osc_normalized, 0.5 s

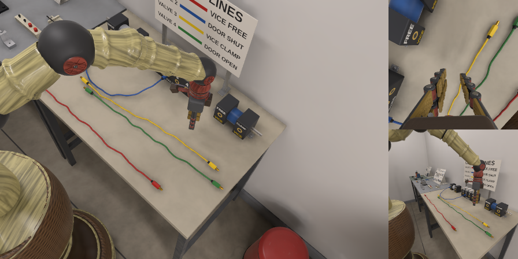R 509 -482 102, 0 1 -100, -99 -11 0, 30. Base. Camera -144 -573 1115, 52 6 -85, 28 -95 10

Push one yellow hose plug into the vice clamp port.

[-0.375, -0.417, -0.039, -0.009, 0.002, -0.548, 0.54, 0.000, 0.000, 0.000]
